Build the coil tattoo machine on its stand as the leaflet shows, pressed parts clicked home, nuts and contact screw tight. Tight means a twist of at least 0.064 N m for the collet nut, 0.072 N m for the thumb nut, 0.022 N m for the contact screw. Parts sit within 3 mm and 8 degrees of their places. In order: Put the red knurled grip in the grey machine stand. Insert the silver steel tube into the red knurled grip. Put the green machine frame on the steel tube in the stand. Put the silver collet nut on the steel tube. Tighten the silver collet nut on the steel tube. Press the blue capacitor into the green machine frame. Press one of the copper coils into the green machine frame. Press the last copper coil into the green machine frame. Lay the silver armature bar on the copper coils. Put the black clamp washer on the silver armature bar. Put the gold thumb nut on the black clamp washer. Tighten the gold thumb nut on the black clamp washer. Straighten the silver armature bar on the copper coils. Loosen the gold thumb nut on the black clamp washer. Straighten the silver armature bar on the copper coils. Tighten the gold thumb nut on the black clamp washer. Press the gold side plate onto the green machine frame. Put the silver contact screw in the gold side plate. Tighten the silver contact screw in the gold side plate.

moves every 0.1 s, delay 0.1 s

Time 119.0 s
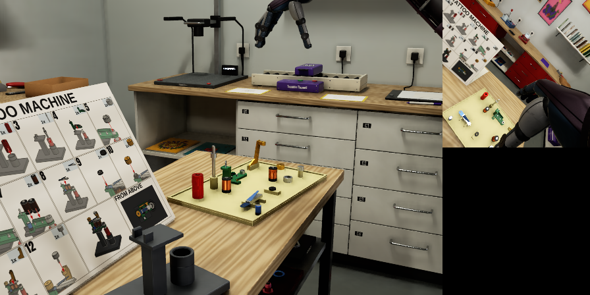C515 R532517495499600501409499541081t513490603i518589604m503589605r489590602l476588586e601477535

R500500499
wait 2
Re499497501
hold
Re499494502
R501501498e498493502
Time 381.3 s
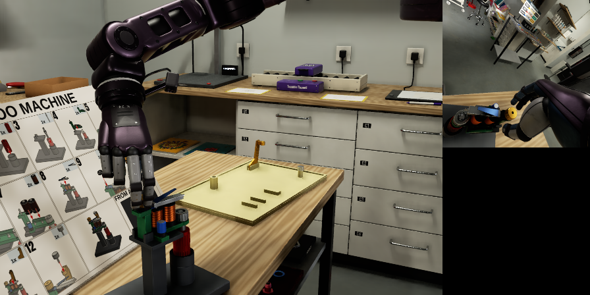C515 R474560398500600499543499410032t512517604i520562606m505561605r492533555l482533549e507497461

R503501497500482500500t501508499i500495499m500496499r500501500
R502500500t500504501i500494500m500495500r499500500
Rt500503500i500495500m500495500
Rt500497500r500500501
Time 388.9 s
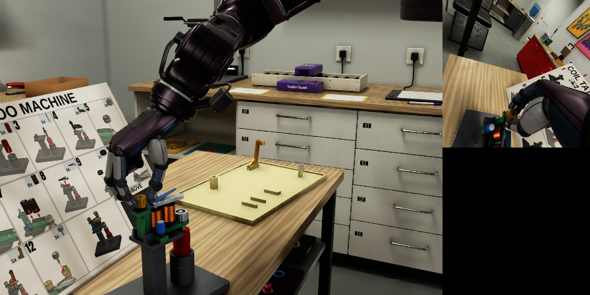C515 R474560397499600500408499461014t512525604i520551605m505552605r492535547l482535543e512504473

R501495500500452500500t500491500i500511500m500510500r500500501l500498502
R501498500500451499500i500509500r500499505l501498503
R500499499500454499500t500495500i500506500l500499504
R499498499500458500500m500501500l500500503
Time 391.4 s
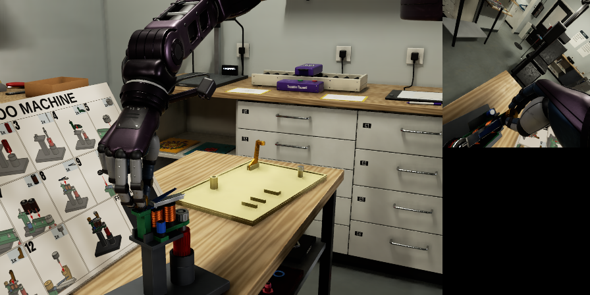C515 R475560397500600500459500409012t513527604i520551605m505551605r492534550l483533546e507494477

R501499499500547501500t502516495i499492498m500492497r500500498
R500499499500548501500r500501498l500501499
R500499499500539501500t502515495i499492498l500501499
R501499499500523501500t502513496i499494498m499493497
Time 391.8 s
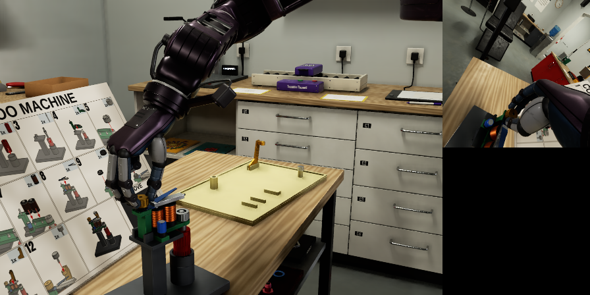C515 R475560397499600500414499449012t512526604i520550605m506551605r492534548l482534544e512505475

R501499499t501511497i499496498m499495498r499501499l500501499
Rt501508497m499496498
Rt501508498i499497499m500496498
Rt501506498m500497498r500501500
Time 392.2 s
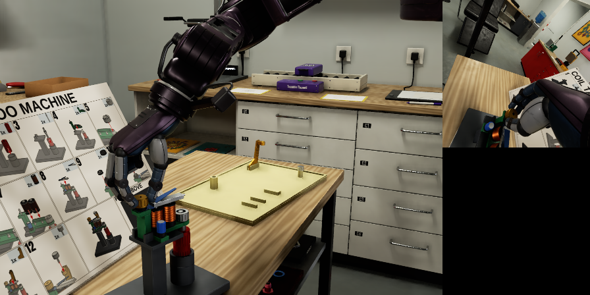C515 R474560397499600500411499455013t512526604i520551605m505551605r491535547l482535543e513506473

R501499499500502500500t500503500i500499500m500499500
Rt500499500i500501500m500501500r500499500
R501497499500484499500t500497500i500503500m500503500r500499500
R501495499501460499500t500495500i500505500m500505500e490475515
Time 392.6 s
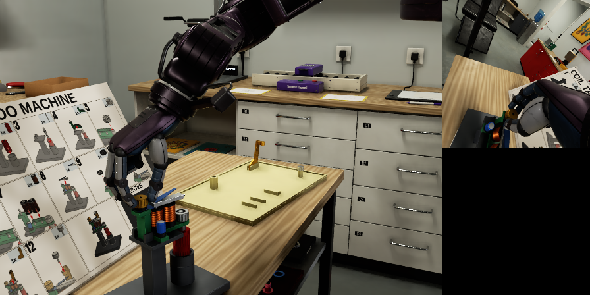C515 R475559397499600500413499450016t512524604i520552605m505553605r492535547l482535543e512505474

R501497500501451500500t500490500i500509500m500510500r500499502l500499501e487469514
R500501501500455500500t500493500i500508500m500508500r500499505l500498505
R500504500499461500500t500507500i500495500m500495500r500499508l500498507
R500502499499475500500t500507500i500495500m500495500r500500506
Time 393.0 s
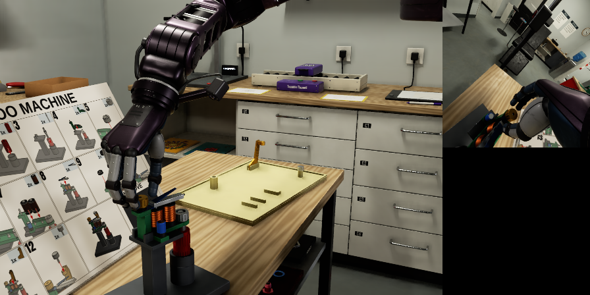C515 R475559397499600500459500409030t512518605i520560605m505560606r492533552l482533547e508495477

Rt500507500m500495500
R501499500t500501500i500499500
Rt501507498i499496499m500496498l501500500
Rt502515496i499492498m500492497r500500498l501501498
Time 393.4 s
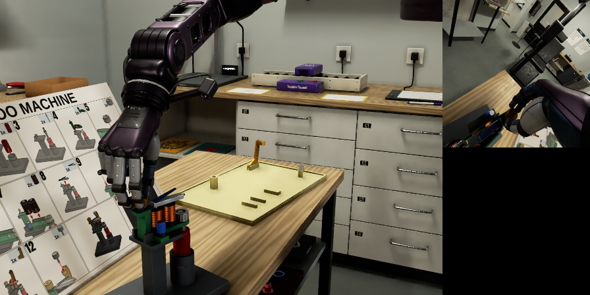C515 R475560397499600500468499405017t512525604i520554605m505555605r492534555l482533550e507494477

Rt502522491i498489496m500489495
Rt502518494m500492498r500500497
R501500498500503500500i498490497m500493498l500500498
R502500498500517500500t501514495i499492497m500494498r500500498e507515504
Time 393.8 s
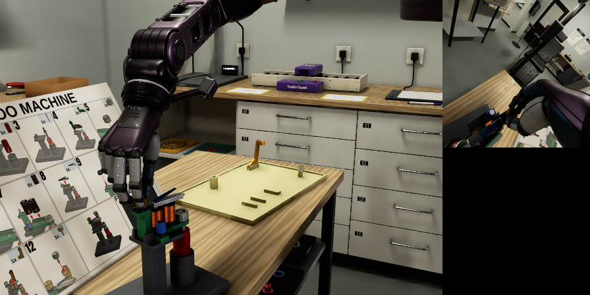C515 R475560397499600500466499406012t513527604i520552605m505551604r492534553l482534548e507494477

R502500498500533500500i499492498r500500498l500500498e512527504
R501500499500545500500t502516494m500494497r500500498l500500498e514531498
R501500498500550501500t503519493i498491497m500492496r500500498e513529488
R501500498500539501500t504520492i498489496m499491496r500500498l500501498
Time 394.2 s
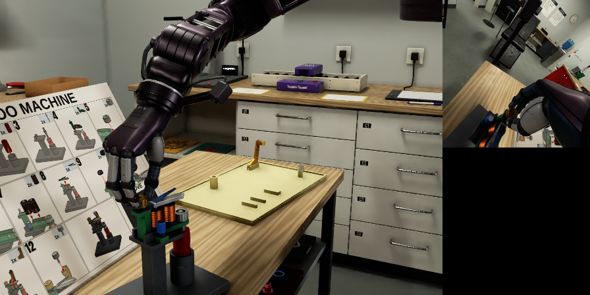C515 R475560397500600500422500437012t512528604i520552605m505552604r492534550l482534545e512505476

R501499498500519501500t504521492r500501498
Rl500501498
R500500499500501500500t504516494i498492497m500493497r500501499
Rt504513496i499493498m501494498r500501499l500501499
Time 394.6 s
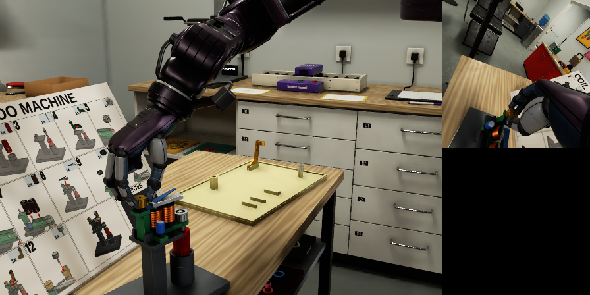C515 R474560397499600500413499451011t512528604i520552605m504552604r492534548l482535543e513507474

Rm501495498
Rt503513496i499493498m500495498
Rt502513496r500501499
Rt502512496i498494498
R501501498
Rt503513496
Rt503514495i499493498
Rt503518493i499491497m500493497
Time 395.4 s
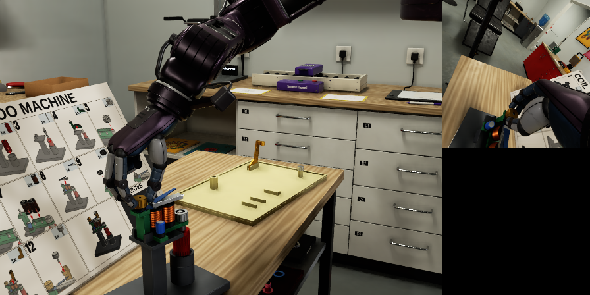C515 R474560397499600500413499451011t512528604i520551605m505552604r492536547l482536543e513507474

Rt504520492i499490496m500492496
Rt502513496i499493498m500495498
R500500499500503500500t501503500i499499500m500499500
R500499499500499500500t500498500i499502500m500502500
R500497498501477500500t500496500i499504500m500504500
R501496499501456500500t500493500i500507500m500507500r500500501l500500501
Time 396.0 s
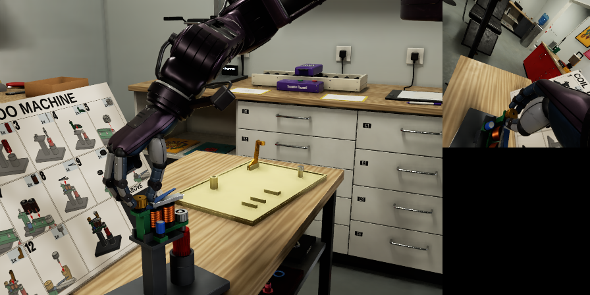C515 R475560396500600500418500442016t512525604i519553605m505554604r492536547l482536543e513506475

R500498500500450500500t501491500i500509500m500510500r500500503l500498502
R500501500499453500500m500507501r500499503l501497503
R499501499499465500500t501506500i500496500m500497501r500498508l501498507e490478495
R500500498499482500500t500506500i500490500m500489500r500498506e494486496
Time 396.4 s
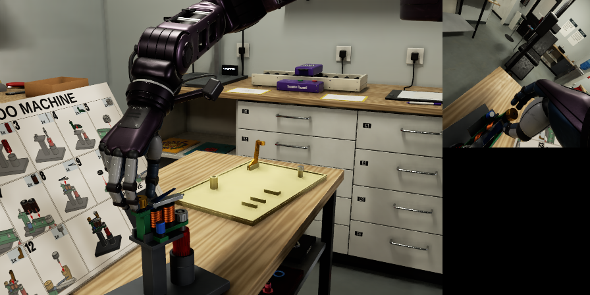C515 R475560397499600500467500406031t513518604i519561605m505561605r492535551l482533546e508496476

Rt500506500m500490500l500500504
Rt500505500
R501499500
Rt500500499
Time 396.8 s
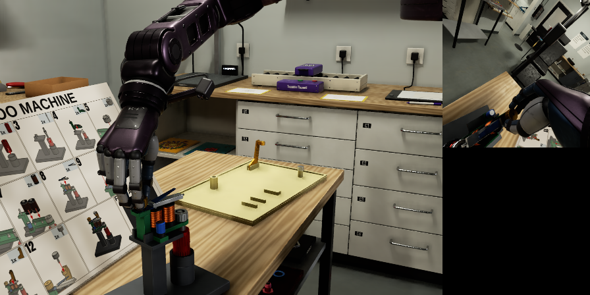C515 R475560397500600499472499404015t513524605i520553606m505552606r492534555l482533550e508495476

Rt501508498i500495499m500495498r500500499l500500499
Rt502516494i499490497m500491496r500500498l500500498
Rt502522492i498488496m500489495r500500497
Rl501500498
R502500499500509500500t502521492i498487495m499489495r500500498l501500498e503507503
R503500499500525500500r500500498e511522506
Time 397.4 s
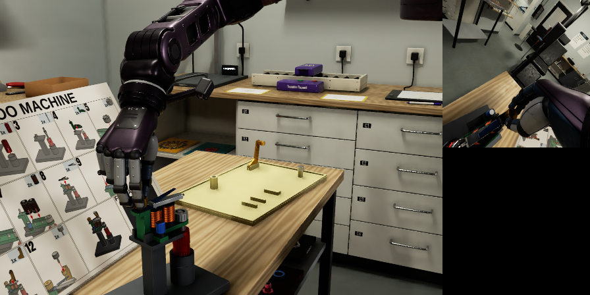C515 R474560397500600500471499404012t512526604i520551605m505550605r492534552l483533548e508496476

R502500499501538500500t503514496i499491497m499493497r500500498l500500498e515531504
R501499499500547501500t504515495m500492497r500500498l500500498e515531496
R500499499500546501500r500500498
R500499499500531501500r500500498l500500498
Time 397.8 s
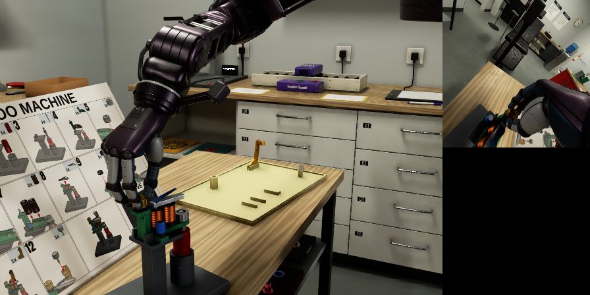C515 R474560397500600500426500433012t512526604i521550605m504550605r492533550l483533546e514507476

R500499498500513501500t503513496m501493497
Rt503512496i498493497m501494497r500501499l500501499
R501499499t503511497i498494498l500501499
Rt503511497m499495498
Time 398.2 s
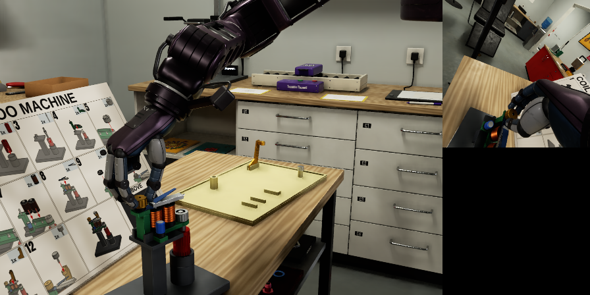C515 R474560397499600500415499448012t512525604i520550605m506550605r492534548l482533544e514509474

R502499499500501500500t502505499i499497499m499498499
R502499499500504500500t500501500i501500500m500501500r500499500l500499500
R502498499500491500500t500498500i501502500m501502500
R502495499501466500500t500496500i500504500m501504500
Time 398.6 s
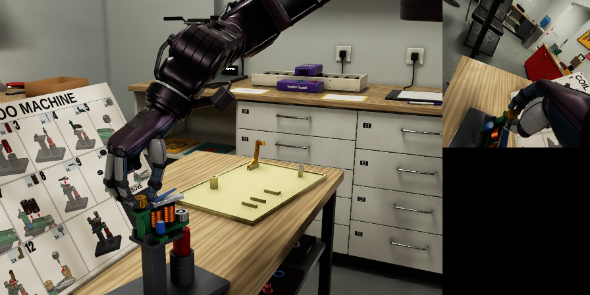C515 R474560397499600500416499446015t512524604i521551605m505552605r492533548l482533544e514509475

R502496499501451499500t501490500i501511500m500511500r500500502l500500501
R500499500500451499500t501493500i499510500m500511499r500500503l500501503
R499502499499457500500t501506500i499498500m499498500r499501507l500500506
R499502498498472501500t500507500i499495500m500495500
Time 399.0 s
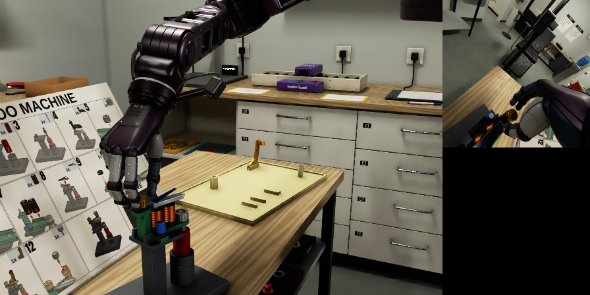C515 R475559397500600501466500406030t512518604i520560605m506561605r492533552l482533547e510499477

R500500498m500490500
Rt500505500i500495500m500495500
Rt500503500i500499500m500499500
Rt501510498i499496499m500498499r500500499l501500499
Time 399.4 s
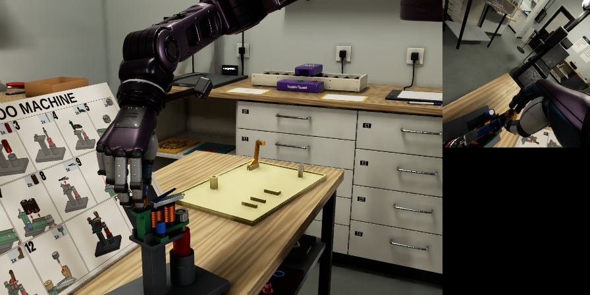C515 R475559397499600499476499403016t512524605i520553605m505553605r491534555l482533550e509499476

Rt502517494i499494497m500495497r500500497l501500498
Rt501513496i499495498m500496498
R501500498500502500500l501500498
R502500498501516499500t502513495i499494498m499496498r500500498l500500498e506511503
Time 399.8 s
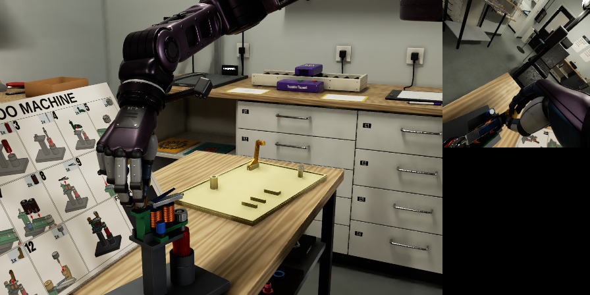C515 R474560397499600499475499403013t512526604i520552605m506552604r491534553l483533548e509499476

R503501498501533500500t503516494i499492498m499495498r500500498e514524504
R502500499500546500500t504518493i499491497m499494497r500500498l500500498e517530500
R501500499500551501500t505519493m500493497r500500498
R500499499500539501500r500500498l500501498
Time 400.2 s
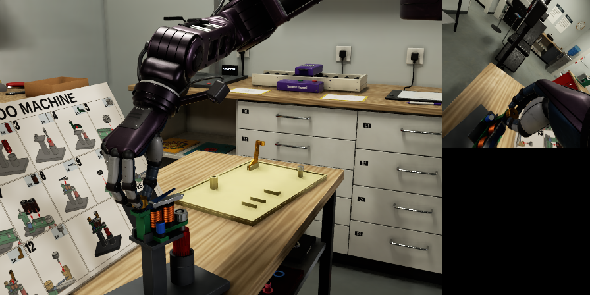C515 R475560397500600500428500430011t510528603i520551604m505552604r492534551l482533546e515509476

R500499499500520501500t506520493i498490497m500490497r500501498
R500499499500506501500t506521492m500490496r500501498l500501498
Rt507520493r500501498
Rm500491496l500501499
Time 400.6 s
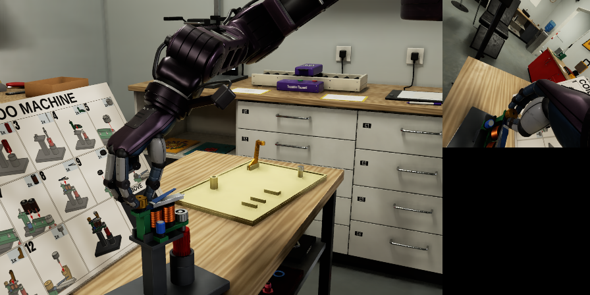C515 R474560397499600500417499444011t510527604i521551605m506551604r492535548l482534543e517512474

R500500499500501500500t504513496i498494498m499494498
R500500499500503500500t501503499i499498499m500499499r500500501l500500501
R501499499500498500500t499499500i500502500m500502500
R501497499501476500500t500497500i500504500m500504500
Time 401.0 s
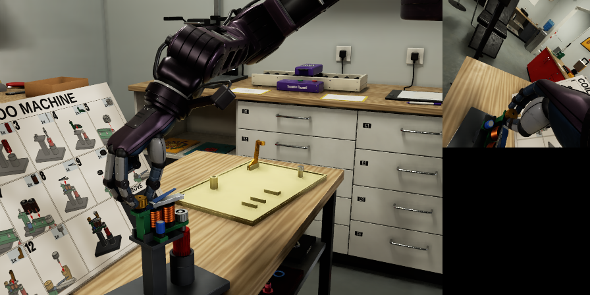C515 R474560397499600500417499444014t510526604i520551605m506553604r492535548l482534544e517512474

R501496499501456500500t501494500i500507500m500507500r500500501
R500498500500450500500t502490500i500509500m500510500r500500502l501498502
R500502500499452499500t502495501i500505501m500504501r500499506l501498506e485475498
R500502500499465500500t502506501i499497501m500496501r500499506e490483494
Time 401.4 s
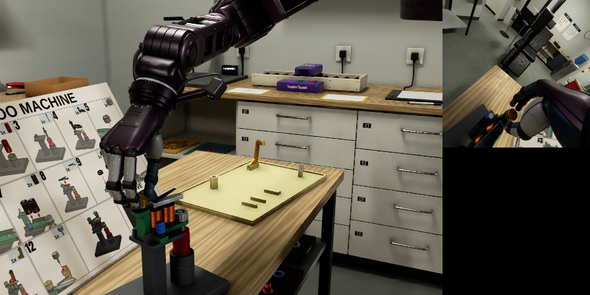C515 R475560397500600500465500406030t511518604i520560605m506561605r492534551l482533546e511502477

R499500499499482500500t501506500i499496500m500490500l500500504e495492495
Rt501508500i500494500m500495500
R502500499t500503500m500497500
Rt501507498i500496499m500499499l500500499
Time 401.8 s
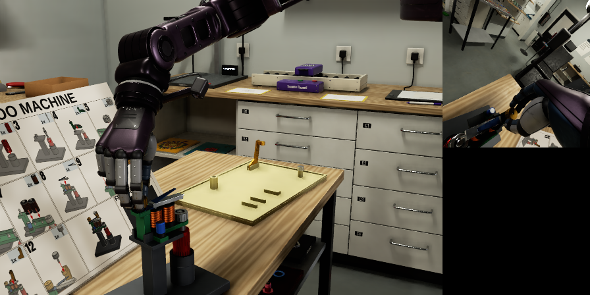C515 R474560397500600499481499402017t512525605i520554606m506554605r492534555l482533550e510500475

Rt502515495i499493498m499495497r500500498l500500498
Rt503522491i498490496m499491495
Rt502522491i498490496r500500497l501500498
R502499498500512500500i498489496m500491497l501500498e506509504
R502499498500531500500r500500498e514523506
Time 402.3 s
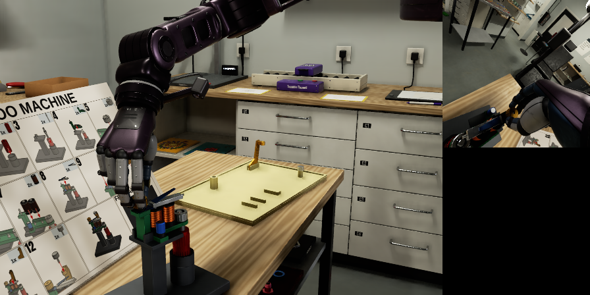C515 R475560397500600500479500402012t513528604i520553605m505552604r492534553l483533548e511502476

R501500499500545501500r500500498l500500498e518530504
R501500499500552501500r500500498l500500498
R500499499500543501500
R500499498500523501500t507520492m499489495r500500498l500501498
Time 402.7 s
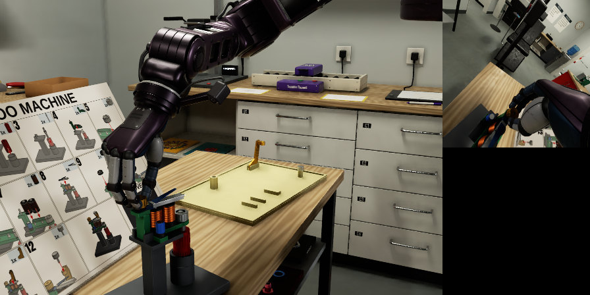C515 R475560397500600500428500431011t509529603i520552604m505553605r492534551l483533545e517512475

R500500499500508501500
hold
Rt509520492i499492497m500490496r500501498l500501499
Rt507515495i499494498m500493497r500501499
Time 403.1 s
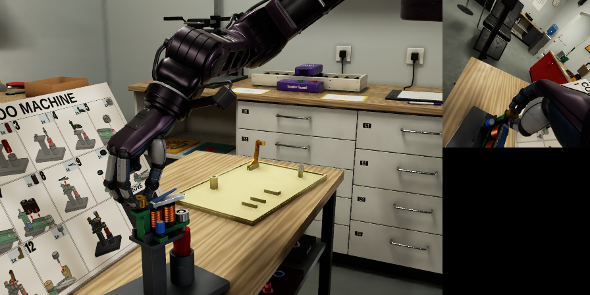C515 R475560397499600500420499440011t509528603i520551604m504552604r492534549l482534544e518514475

R500499499500503500500t502505498i499498499m500498499r499500500
R500499498500501500500t499499500i499501500m500501500r500499501l500499501
R501497498501481500500t499497500i499503500m500503500
R502496499501458499500t500496500i500505500m500505500
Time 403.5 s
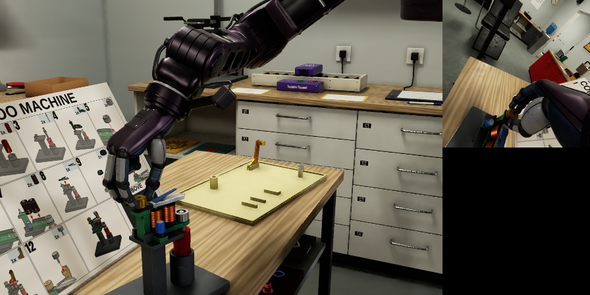C515 R475560397499600500424499435015t508526604i520553605m505554605r492533549l482533544e517512475

R501498501500449499500t503490500i500511500m500510500r500500503l500499502
R500502501499451500500t504491501i500507501m500507501l501499502e484474498
R500502499499462500500t504504501i500498501m501497501r500501506l500500506
R500500498499480500500t503505501i500490501m501490501
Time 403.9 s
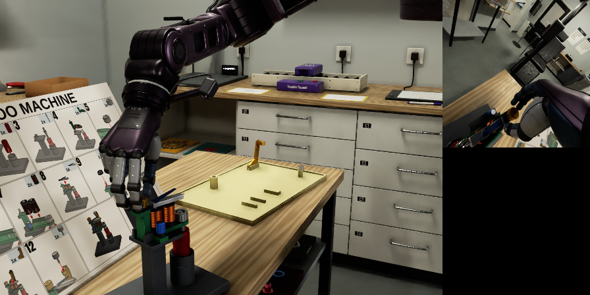C515 R475560397499600500479500402030t511518604i520561605m505561605r492533552l482532547e511503476

Rt501507500i500492500m501492500
Rt501505500i500494500m500494500l500500501
Rt501508498i500497498m500497498l500500499
Rt501515495i499493497m499493496r500500498l500500498
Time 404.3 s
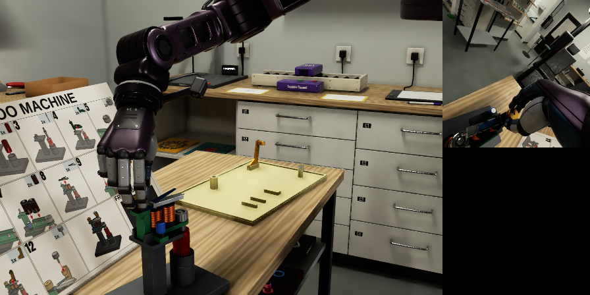C515 R475560397500600499485499401014t513526605i520552606m506553606r492534555l482533550e511503475

Rt502522491i498490496m499490495l501500498
Ri498490497r500500497l501500498
R501499499500510500500t502521492i498489497m500490496l501500498
R501500499500529500500r500500498e508513508
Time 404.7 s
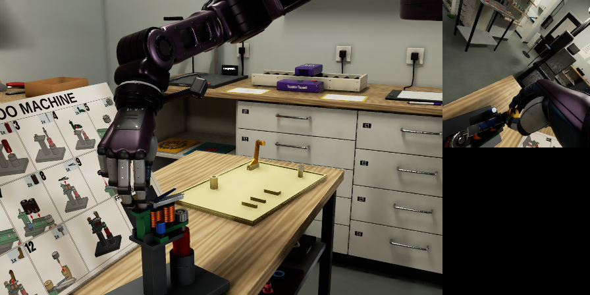C515 R475560397500600499480499402011t512528604i520552605m505552605r492534553l483533548e511503476

R501500499500544501500r500500498l500500498e514522507
R501500499500551501500t504519493i499491497m499490496r500500498l500500498
R500500499500543501500t506516494i499493497m499492496r500500498
R499500499500525501500t507514496i499494498m499493497r500500498l500500498
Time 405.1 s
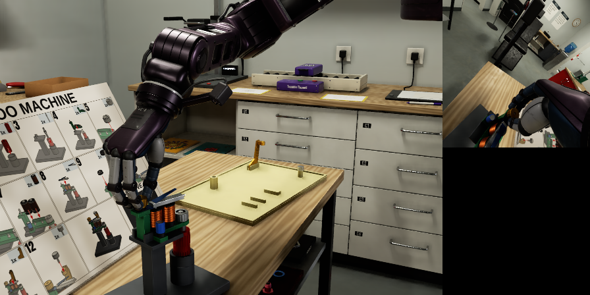C515 R475560397499600500428499431011t509528604i520550605m505553605r492534550l483533545e517512476

Rt508512496i499496498m500492497r500500498
Rm500493497l500501499
Rr499501498l500501499
Rt506511497m500494498
R500499499500503500500t502504499i499498500m500498499r500501500
